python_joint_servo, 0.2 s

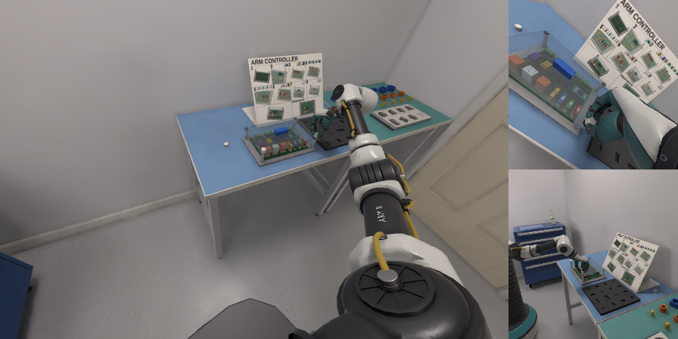R joints 49 58 52 58 -72 -27, 505 -694 95, 0 -1 -100, 99 -10 0, 9, tips 14 34 124, 23 56 125, 6 60 125, -10 43 56, -22 42 51. Torso joints 221. Base. Head -36 40. Camera 135 -56 574, 51 -45 -73, -58 -81 9
arm.servo_j([0.857, 1.017, 0.916, 1.020, -1.259, -0.476])
arm.gripper.move(0.009)
arm.move_thumb(0.014, 0.034, 0.124)
arm.move_index(0.023, 0.056, 0.125)
arm.move_middle(0.006, 0.060, 0.125)
arm.move_ring(-0.010, 0.043, 0.056)
arm.move_little(-0.022, 0.042, 0.051)
torso.move(0.221)
base.move(0.000, 0.000, 0.000)
head.move(-0.627, 0.697)

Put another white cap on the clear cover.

arm.servo_j([0.865, 1.014, 0.907, 1.015, -1.258, -0.483])
arm.gripper.move(0.000)
arm.move_thumb(0.014, 0.057, 0.115)
arm.move_index(0.022, 0.048, 0.122)
arm.move_middle(0.005, 0.043, 0.116)
arm.move_ring(-0.011, 0.043, 0.056)
arm.move_little(-0.021, 0.041, 0.051)
